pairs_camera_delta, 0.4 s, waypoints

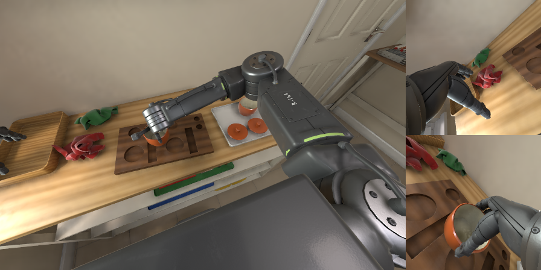R -198 -15 562, -7 55 83, -53 -73 44, 81, tips 13 -16 101, 17 92 103, 3 90 106, -11 86 103, -23 84 87. L -477 43 337, 0 57 82, 34 77 -54, 81, tips 13 10 103, 18 -89 104, 3 -90 105, -11 -90 102, -24 -88 86. Base. Head -20 55. Camera 1413, 0 -57 -82

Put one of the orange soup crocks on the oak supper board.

R: position x=-78 y=+34 z=-24 rotation rx=+0.5 ry=-2.6 rz=-1.7 grip=-1 thumb thumb_x=-3 thumb_y=+14 thumb_z=+3 index index_x=-1 index_y=-16 index_z=+4 middle middle_x=+0 middle_y=-11 middle_z=+1 ring ring_x=+1 ring_y=-6 ring_z=+1 little little_x=+0 little_y=+0 little_z=+0 | L: position x=+0 y=+0 z=+0 rotation rx=+0.1 ry=+0.0 rz=+0.0 | head pan=+0.2 tilt=+0.0
